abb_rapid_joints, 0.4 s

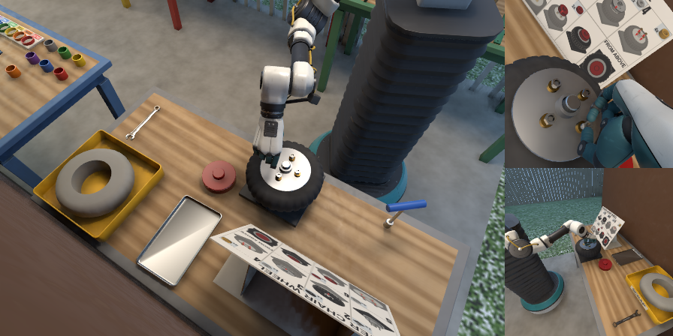R joints 7 39 93 37 -62 3, 479 -449 130, 0 0 -100, 100 -1 0, 2, tips 17 34 107, 19 57 108, 7 44 64, -10 42 58, -22 41 52. Torso joints 462. Base. Camera 961 -440 887, -51 -7 -86, -13 99 -1
MoveAbsJ [6.7,38.8,92.8,37.3,-62.1,2.7], vmax, fine, tool0;
g_MoveTo 2.2;
Set_thumb [17.2,33.6,106.7];
Set_index [18.8,57.3,107.6];
Set_middle [6.5,44.4,64.4];
Set_ring [-10.1,41.8,57.6];
Set_little [-21.6,41.1,52.4];
Set_torso [462.3];
Set_base [0.0,0.0,0.0];

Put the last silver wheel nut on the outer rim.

MoveAbsJ [6.5,38.8,92.7,37.2,-61.8,2.8], vmax, fine, tool0;
g_MoveTo 0.2;
Set_thumb [17.6,37.6,105.0];
Set_index [19.4,54.0,106.3];
Set_middle [6.5,44.4,64.3];
Set_ring [-10.5,41.3,58.1];
Set_little [-21.1,40.7,52.8];
